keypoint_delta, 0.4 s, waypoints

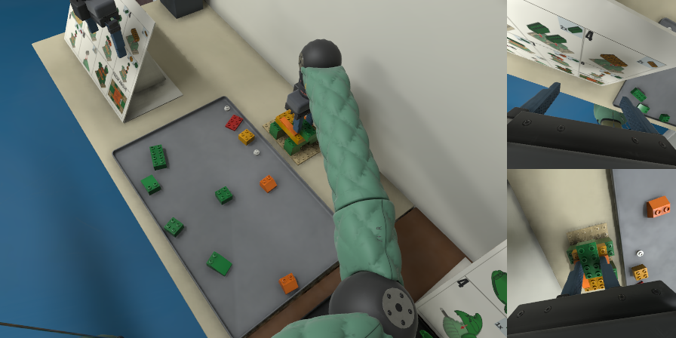R 166 729 601, 0 100 0, -81 0 -58, 30. L -323 597 735, 0 100 0, 70 0 -71, 110. Camera 1594, 4 84 53, 100 -5 0

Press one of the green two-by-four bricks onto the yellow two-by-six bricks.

R500501500513500509487500490 L500500500
